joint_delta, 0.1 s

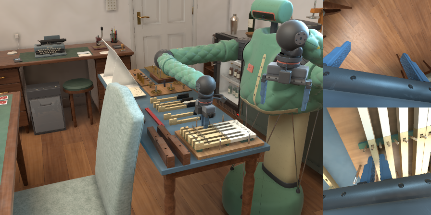R joints 90 3 -89 98 -90 90 -85, 610 274 866, -1 0 -100, -1 100 0, 12. L joints 148 82 -121 91 97 -116 48, 597 752 1165, 0 0 -100, -64 77 0, 110. Torso joints 527. Camera 1269 1499 1557, -31 -86 -39, -94 35 -2

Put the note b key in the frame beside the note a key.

R500500499500498499503488
